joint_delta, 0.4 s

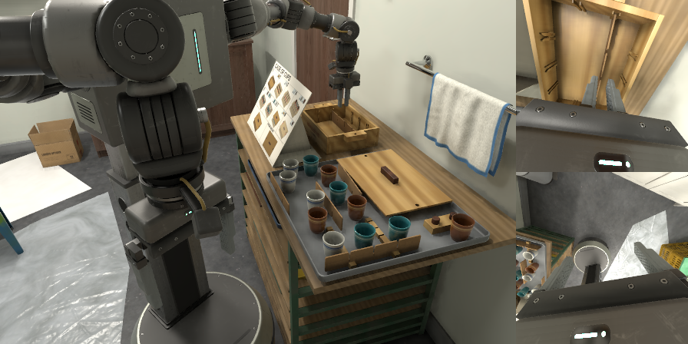R joints 112 34 -107 97 -84 18 151, 542 -275 358, 0 0 -100, 0 -100 0, 110. L joints 104 114 -121 70 -71 0 15, 83 789 129, 0 0 -100, 54 84 0, 17. Torso joints 813. Base. Camera 863 -449 718, -62 58 -53, 71 70 -7

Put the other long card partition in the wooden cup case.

R498500500501502498501500 L477453494633517482638500 T503 B500500500
